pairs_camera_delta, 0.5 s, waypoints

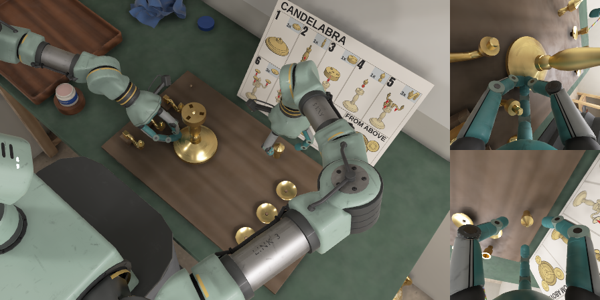R 141 -22 1048, -3 47 88, 74 -58 33, 64, tips 0 -40 146, 35 20 146, -35 20 146. L -129 -41 1115, 65 56 51, 67 -11 -74, 0, tips 0 5 146, 5 -4 146, -5 -4 146. Base. Camera 1011, 3 -47 -88

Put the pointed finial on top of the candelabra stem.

R: position x=-3 y=+13 z=+38 grip=-29 thumb thumb_x=+0 thumb_y=+15 thumb_z=-2 index index_x=-17 index_y=-9 index_z=-3 middle middle_x=+17 middle_y=-10 middle_z=-3 | L: position x=+0 y=+0 z=+0 grip=+44 thumb thumb_x=+0 thumb_y=-28 thumb_z=-22 index index_x=-34 index_y=+20 index_z=-34 middle middle_x=+34 middle_y=+20 middle_z=-34 | base forward=+0 left=+0 turn_left=+0.0
